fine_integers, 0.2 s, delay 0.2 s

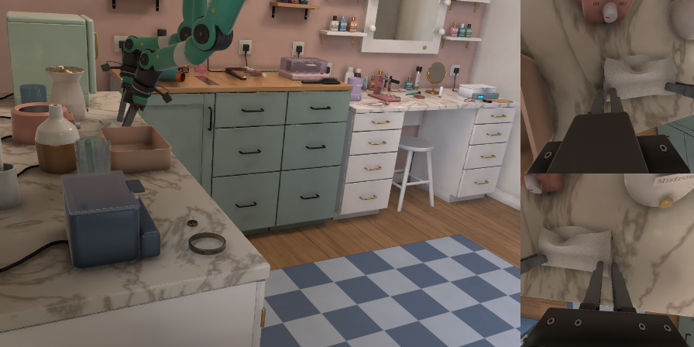R 192 -333 917, 28 18 -94, -18 -96 -23, 14. L 220 -182 919, 30 -28 -91, -18 -95 24, 10. Base. Camera 602 1260 1349, -49 -80 -35, -86 50 7
19213,-33344,91738,-28892,3157,-3943,1414,22000,-18242,91918,28292,-2009,4672,1039,0,0,0

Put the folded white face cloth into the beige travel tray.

19194,-33237,91653,-28860,3151,-3996,641,21965,-18097,91673,28289,-2000,4645,0,-24,14,-1
